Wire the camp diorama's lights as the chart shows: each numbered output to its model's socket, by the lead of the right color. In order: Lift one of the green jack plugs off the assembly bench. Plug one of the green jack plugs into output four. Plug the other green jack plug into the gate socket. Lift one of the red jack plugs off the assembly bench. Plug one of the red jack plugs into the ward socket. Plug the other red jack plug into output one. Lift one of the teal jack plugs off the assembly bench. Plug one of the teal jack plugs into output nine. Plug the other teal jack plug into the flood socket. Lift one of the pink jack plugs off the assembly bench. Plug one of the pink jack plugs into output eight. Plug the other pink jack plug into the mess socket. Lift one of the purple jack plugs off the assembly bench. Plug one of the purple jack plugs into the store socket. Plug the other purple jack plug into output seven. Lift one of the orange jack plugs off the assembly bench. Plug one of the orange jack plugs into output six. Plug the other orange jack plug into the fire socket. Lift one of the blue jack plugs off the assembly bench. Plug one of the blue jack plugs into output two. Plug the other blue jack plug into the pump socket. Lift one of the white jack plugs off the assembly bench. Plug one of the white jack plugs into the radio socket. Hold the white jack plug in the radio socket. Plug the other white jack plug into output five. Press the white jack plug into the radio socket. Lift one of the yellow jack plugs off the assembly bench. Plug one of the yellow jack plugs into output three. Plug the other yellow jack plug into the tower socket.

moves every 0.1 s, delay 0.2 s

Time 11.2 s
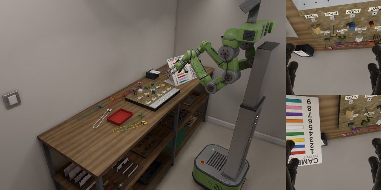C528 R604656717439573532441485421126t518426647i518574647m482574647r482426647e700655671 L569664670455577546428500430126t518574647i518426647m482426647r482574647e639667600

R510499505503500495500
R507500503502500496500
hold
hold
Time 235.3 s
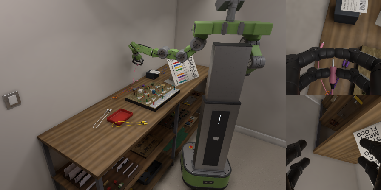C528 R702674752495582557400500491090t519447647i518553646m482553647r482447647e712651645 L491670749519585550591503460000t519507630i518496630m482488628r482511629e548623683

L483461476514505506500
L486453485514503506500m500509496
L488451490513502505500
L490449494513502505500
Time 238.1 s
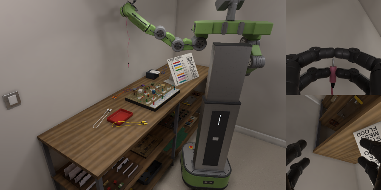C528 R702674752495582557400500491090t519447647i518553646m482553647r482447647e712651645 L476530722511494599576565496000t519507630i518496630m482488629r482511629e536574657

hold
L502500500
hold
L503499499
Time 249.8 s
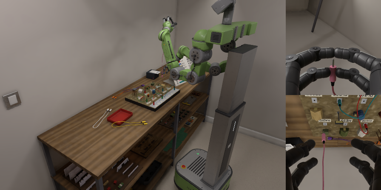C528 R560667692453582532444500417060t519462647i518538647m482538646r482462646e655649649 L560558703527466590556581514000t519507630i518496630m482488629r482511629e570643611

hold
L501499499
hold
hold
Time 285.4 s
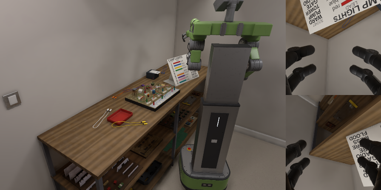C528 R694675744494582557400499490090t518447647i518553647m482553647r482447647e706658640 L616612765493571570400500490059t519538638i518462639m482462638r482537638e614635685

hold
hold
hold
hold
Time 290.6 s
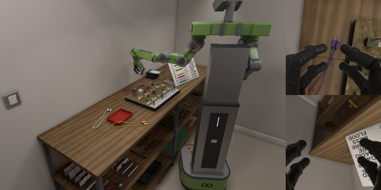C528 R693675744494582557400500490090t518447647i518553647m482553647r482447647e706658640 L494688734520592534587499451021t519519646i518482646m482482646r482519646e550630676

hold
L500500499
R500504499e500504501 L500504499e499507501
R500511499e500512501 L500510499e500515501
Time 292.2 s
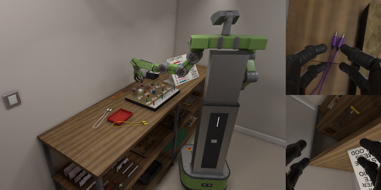C528 R693698744494582557400500490090t518447647i518553647m482553647r482447647e706682640 L494712734519592534587500452021t519519646i518482646m482482646r482519646e550654676

L501499499
hold
L508504510500503500500t500496500i500504500m500504500r500495500
L518511526500507500500
L524516536499510500500t500496500i500504500r500496500
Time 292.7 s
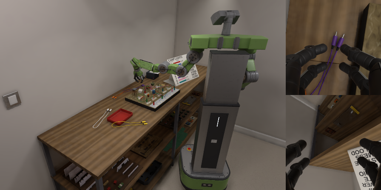C528 R693698744494582557400500490090t518447647i518553647m482553647r482447647e706682640 L494712734520592534587500452021t519519646i518482646m482482646r482519646e550654676

L523517536499510501500t500497499i500504499m500504499r500496499
L517515524500507501500t500493497i500511496m500510496r500489496
L508513509t500499499i500502499m500502499r500497499
L502508500t500496499i500506498m500506498r500493498
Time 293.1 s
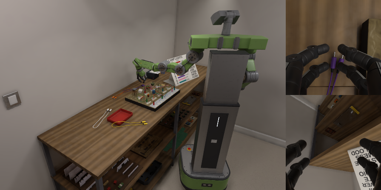C528 R693698744494582557400500490090t518447647i518553647m482553647r482447647e706682640 L502718747524592530581499441012t519514646i518486646m482486646r482514646e551654684

L501502498t500504502i500495502m500495502r500506502
Li500495502m500496502
hold
hold
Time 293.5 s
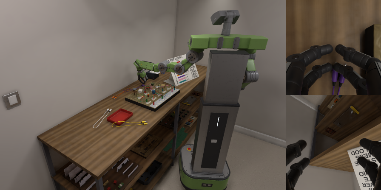C528 R693698744494582557400500490090t518447647i518553647m482553647r482447647e706682640 L504722750524592530579499439003t519510645i518491644m482491644r482508644e552655686

Lm500499501
L501500499
L501503499
L502506499
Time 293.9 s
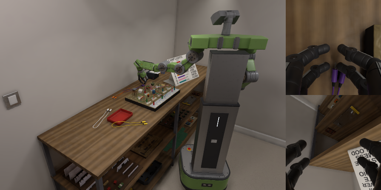C528 R693698744494582557400500490090t518447647i518553647m482553647r482447647e706682640 L504722750524592530579499439012t519514646i518486646m482487646r482514646e552655686

L502507499
L502506499
hold
L502503498
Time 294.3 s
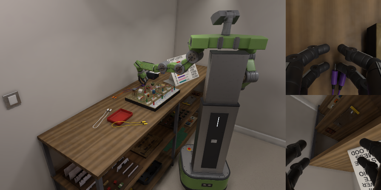C528 R693698744494582557400500490090t518447647i518553647m482553647r482447647e706682640 L505725750524592530579499439012t519514646i518486646m482486647r482514646e552656686

hold
Lm500499501
Lt500497500i500502500m500502500r500498500
Lt500496500i500504500m500504500r500496500
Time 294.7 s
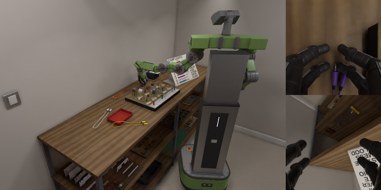C528 R693698744494582557400500490090t518447647i518553647m482553647r482447647e706682640 L504725750524592530579500439012t519514646i518486646m482487646r482514646e552656686

Lt500496500
Lt500496500i500504500m500504500r500496500
Lt500496500i500504500m500504500r500496500
Lt500496500i500504500m500504500
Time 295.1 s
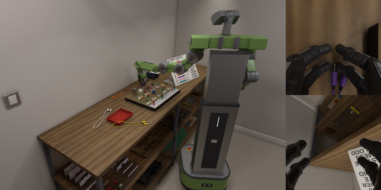C528 R693698744494582557400500490090t518447647i518553647m482553647r482447647e706682640 L504725750524592530579500439005t519510646i518489646m482489646r482511646e552656686

Lt500496500i500504500m500504500r500496500
Li500504500m500504500r500496500
Lm500504500
Lt500498499i500504498m500502499r500498499
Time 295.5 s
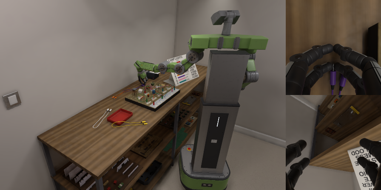C528 R693698744494582557400500490090t518447647i518553647m482553647r482447647e706682640 L504725750523592530579500439000t519506647i518492647m482492646r482508646e552656686

Lt500495497i500507496m500506497r500494497
hold
Lt500494498i500507497m500506498r500494498
Lt500495498
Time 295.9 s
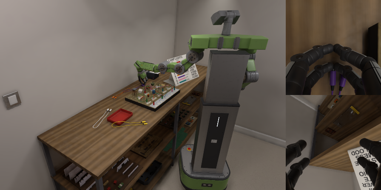C528 R693698744494582557400500490090t518447647i518553647m482553647r482447647e706682640 L504725750524592530579500439000t519506646i518493646m482495645r482505645e552656686

hold
hold
L502500500i500508497
L502500502
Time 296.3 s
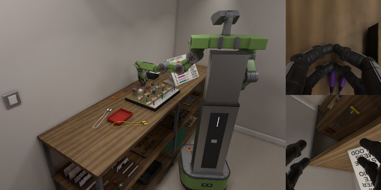C528 R693698744494582557400500490090t518447647i518553647m482553647r482447647e706682640 L504725750524592530579500439000t519505646i518493646m482496645r482505645e552656686

L503500508
L503500512
L503500514
L503500514
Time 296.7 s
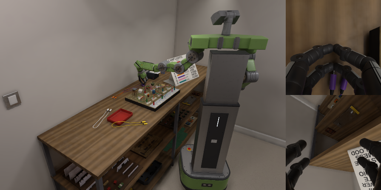C528 R693698744494582557400500490090t518447647i518553647m482553647r482447647e706682640 L505725752524592530579499439000t519505646i518493647m482495645r482506646e551655687

L503500515
L503500515
L503500514
L503500513
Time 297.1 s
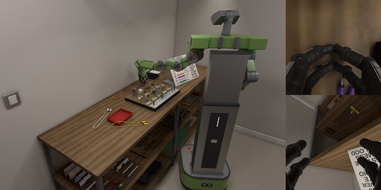C528 R693698744494582557400500490090t518447647i518553647m482553647r482447647e706682640 L506725759524592530579499439000t519505646i518493647m482494646r482506646e550651692

L502500508
hold
hold
hold
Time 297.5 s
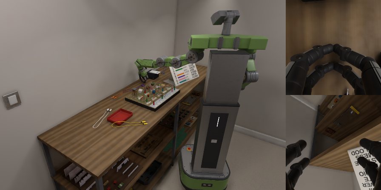C528 R693698744494582557400500490090t518447647i518553647m482553647r482447647e706682640 L506725764524592530579499439000t519505646i518493647m482494646r482507646e548647696

L501501493t500497498i500506497m500503498r500496498e503516493
L502501486t500503500i500499499m500497500r500502500
L502501482t500509500i500492500m500491501r500508501
L503500482t500511500i500490500m500490501r500511501
L502500482t500508500m500490501r500511501
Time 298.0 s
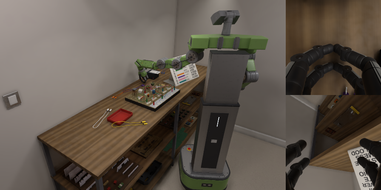C528 R693699744494582557400500490090t518447647i518553647m482553647r482447647e706682640 L506725761524592530579500439000t519506646i518493646m482493646r482506646e550652694

L501501483m500492501r500510501
L498501486m500494501r500507501
L496501489m500495501
L495501490
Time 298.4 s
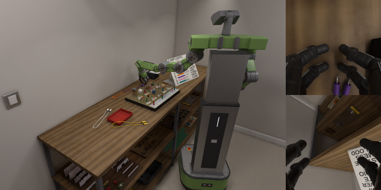C528 R693698744494582557400500490090t518447647i518553647m482553647r482447647e706682640 L506725755524592531579500439016t519517646i518484646m482484646r482516646e552658689

L494501490
L494501490m500498501
L495501490m500499501r500501501
L495501490m500500501r500500501
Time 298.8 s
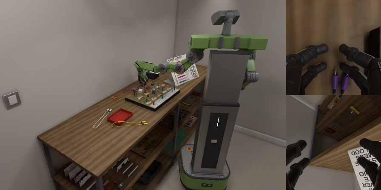C528 R693698744494582557400500490090t518447647i518553647m482553647r482447647e706682640 L504725751524592530579500439017t519517646i518484646m482481646r482520646e551658687

L495501490r500499501
L496501492m500501500
Lr500499500
Lm500501500r500499500
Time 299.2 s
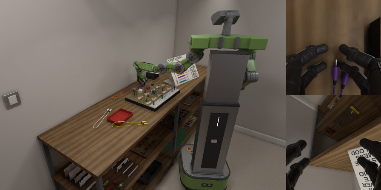C528 R693698744494582557400500490090t518447647i518553647m482553647r482447647e706682640 L502725748524592531579500439017t519517646i518484646m482481647r482519647e550657685

hold
Lm500501500r500499500
Lt500498500i500502500m500503500r500497500
Lt500496500i500504500m500505500r500494500
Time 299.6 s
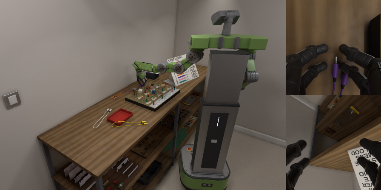C528 R693698744494582557400500490090t518447647i518553647m482553647r482447647e706682640 L501725748524592530579499439017t519517646i518484646m482482647r482518647e549657685

Lt500496500m500505500
Lt500496500i500504500m500505500r500494500
Lt500496500i500504500m500505500r500494500
Lt500496500i500504500m500505500r500494500
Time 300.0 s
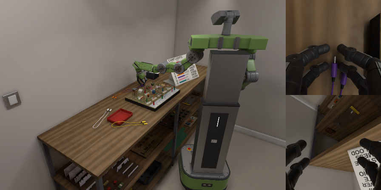C528 R693698744494582557400500490090t518447647i518553647m482553647r482447647e706682640 L501725747524592530579499439010t519513646i518487646m482486647r482515647e549657685

L501502499t500496500i500504500m500505499r500494499
Lt500496500i500504500m500501499r500498499
Lt500496500i500504500
Lt499500500i500501500m500502499r500497499
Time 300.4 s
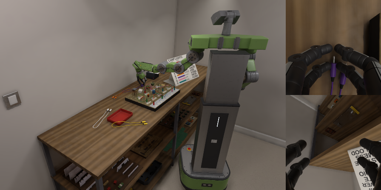C528 R693698744494582557400500490090t518447647i518553647m482553647r482447647e706682640 L501725747524592530579499439001t519508646i518491646m482489647r482513647e549657685

Lt500497499i500505498m500507498r500492498
Lt500497498i500506497m500508497r500491497
Lt500496498r500491497
Lr500491497
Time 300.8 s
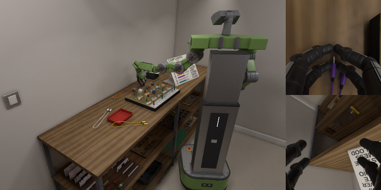C528 R693698744494582557400500490090t518447647i518553647m482553647r482447647e706682640 L501725747524592530579499439000t518507647i518493646m482490646r482513647e549657685

Lm500507498
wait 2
L501501505
L502501511
L503501514
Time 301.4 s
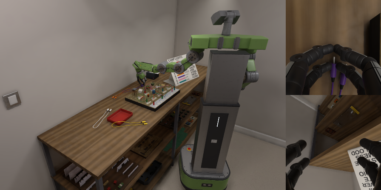C528 R693698744494582557400500490090t518447647i518553647m482553647r482447647e706682640 L501725747524592530579499439000t518506646i518494646m482490646r482512646e549657685

L504501515
L504501515
L504501514
L504501513
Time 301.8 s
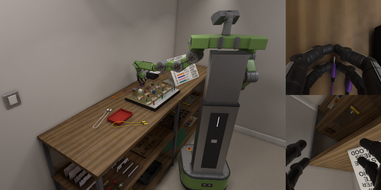C528 R693698744494582557400500490090t518447647i518553647m482553647r482447647e706682640 L502725753524592530579499439000t518506646i518494646m482490646r482512646e548653689

L504502513
L503502509
hold
hold
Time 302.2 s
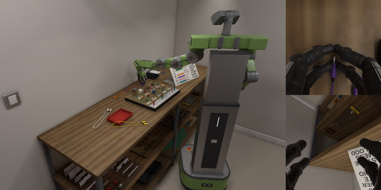C528 R693698744494582557400500490090t518447647i518553647m482553647r482447647e706682640 L503725759524592530579499439000t518506646i518494646m482490646r482512646e547648694

hold
hold
L502501500t500501499i500501498m500503498r500495498
Lt500508500i500493500m500496500r500502500
Lt500512501i500488501m500491500r500506500
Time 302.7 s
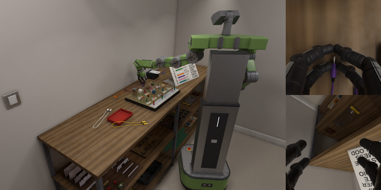C528 R693698744494582557400500490090t518447647i518553647m482553647r482447647e706682640 L503725760524592530579499439000t518506646i518494646m482491646r482512646e546647694

L501500499t500511501m500491501r500507501
Li500492501m500491501r500508501
Lm500492501r500507501
Lm500493501r500507501
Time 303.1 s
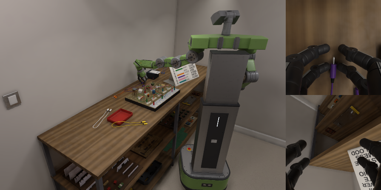C528 R693698744494582557400500490090t518447647i518553647m482553647r482447647e706682640 L503725760524592530579499439013t518515646i518486646m482487645r482514645e547648695

Lm500494501
Lm500495502
L501498498
L501492498r500503502
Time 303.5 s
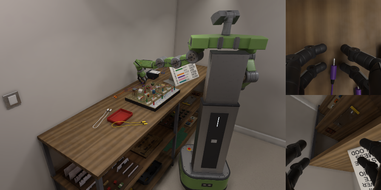C528 R693698744494582557400500490090t518447647i518553647m482553647r482447647e706682640 L503725760524592530579499439022t518519647i518481647m482480646r482520646e546648694

L500484497m500498501r500500501
L498478493501499500500m500502500r500497500
L494477486500497500500m500504499r500496499
L487476474500493500500
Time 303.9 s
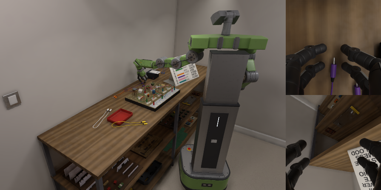C528 R693698744494582557400500490090t518447647i518553647m482553647r482447647e706682640 L503722760524592530579499439022t518519647i518481647m482477648r482523648e547648694

L481477467500491500500
L487486476500494499500
hold
hold
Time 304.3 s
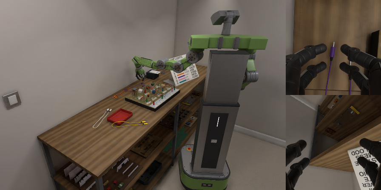C528 R693698744494582557400500490090t518447647i518553647m482553647r482447647e706682640 L497713751521592533584500446022t518519647i518481647m482480647r482519647e548649686

hold
L501499499
hold
Lt500503501i500497501m500498501r500502501
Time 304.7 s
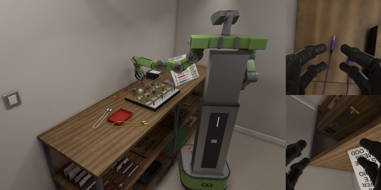C528 R693698744494582557400500490090t518447647i518553647m482553647r482447647e706682640 L496712749521592533585499448022t518519647i518481647m482480647r482519647e547649686

Lt500516504i500484504m500485504r500515504
Lt500535504i500465504m500465504r500535504
Lt500543501i500453500m500453500r500547500
Lt500539496i500460496m500459496r500541496
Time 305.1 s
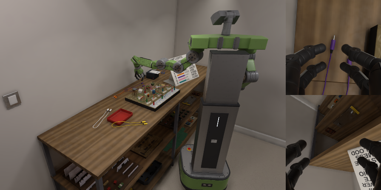C528 R693698744494582557400500490090t518447647i518553647m482553647r482447647e706682640 L496712749521592533585499448031t518524648i518477648m482477648r482523648e547649686

Lt500522496
Lt500511497
hold
hold
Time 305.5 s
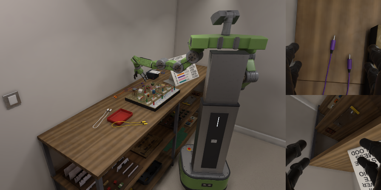C528 R693698744494582557400500490090t518447647i518553647m482553647r482447647e706682640 L496712749521592533585499448125t518571648i518430648m482429648r482570648e547649686

hold
Lt500493500i500505500m500505500r500495500
Lt500487500i500511500m500511500r500489500
Li500511500m500511500r500489500
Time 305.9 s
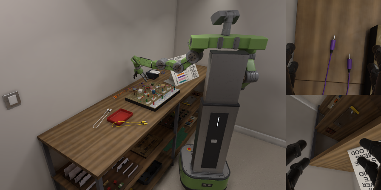C528 R693698744494582557400500490090t518447647i518553647m482553647r482447647e706682640 L496712749521592533585499448126t518575647i518427647m482426647r482574647e547649686

Lt500491499i500510499m500510499r500490499
Lt500494499i500510499m500510499r500489499
Lt500495500i500511500m500511500r500489500
Lt500495500i500512500m500512500r500488500
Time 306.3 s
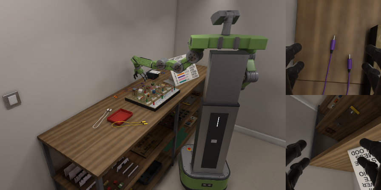C528 R693698744494582557400500490090t518447647i518553647m482553647r482447647e706682640 L496712749521592533585499448106t518561647i518439647m482439647r482561647e547649686

Lt500493500i500512497m500513498r500487497
Lt500492500i500512494m500512494r500488494
Lt500492500i500513488m500513488r500487488
Lt500492499i500513487m500512486r500488487
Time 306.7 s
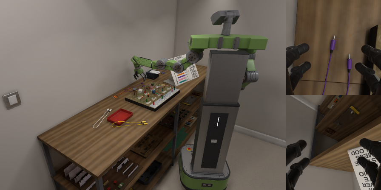C528 R693698744494582557400500490090t518447647i518553647m482553647r482447647e706682640 L496712749521592533585499448085t518554647i518453646m482453646r482547646e547649686

Lt500491495i500511490m500511490r500489490
Lt500491491i500510495m500510495r500490495
Lt500490488i500509498m500510498r500491498
Lt500489488i500506499m500506499r500494499
